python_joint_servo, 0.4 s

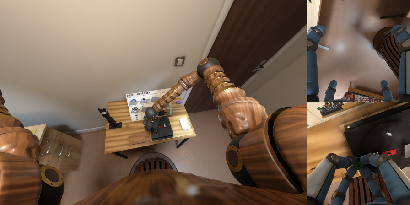R joints 19 81 -135 116 57 -56 -99, 422 -32 100, 0 0 -100, -86 -50 0, 19, tips 0 -19 179, 19 -1 179, 1 20 178, -20 0 179. L joints 40 88 94 130 -87 -89 -9, 0 674 420, 0 -1 -100, 95 -32 1, 195, tips 0 110 179, 110 0 179, 0 -110 179, -110 0 179. Torso joints 517. Base. Camera 106 -6 988, 54 -7 -84, -13 -99 0
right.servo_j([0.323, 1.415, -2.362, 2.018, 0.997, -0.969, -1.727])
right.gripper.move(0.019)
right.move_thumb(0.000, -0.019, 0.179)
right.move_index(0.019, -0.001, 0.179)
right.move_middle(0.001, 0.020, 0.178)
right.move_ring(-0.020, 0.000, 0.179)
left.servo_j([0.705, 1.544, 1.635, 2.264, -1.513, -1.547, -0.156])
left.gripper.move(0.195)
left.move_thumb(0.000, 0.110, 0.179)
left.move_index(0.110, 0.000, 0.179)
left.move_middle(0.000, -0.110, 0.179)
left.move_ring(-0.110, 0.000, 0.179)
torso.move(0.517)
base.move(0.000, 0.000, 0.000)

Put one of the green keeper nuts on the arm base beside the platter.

right.servo_j([0.402, 1.330, -2.293, 2.019, 0.974, -1.077, -1.373])
right.gripper.move(0.005)
right.move_thumb(0.000, -0.015, 0.176)
right.move_index(0.012, 0.000, 0.176)
right.move_middle(-0.001, 0.015, 0.176)
right.move_ring(-0.014, -0.001, 0.175)
left.servo_j([0.706, 1.545, 1.634, 2.265, -1.514, -1.547, -0.158])
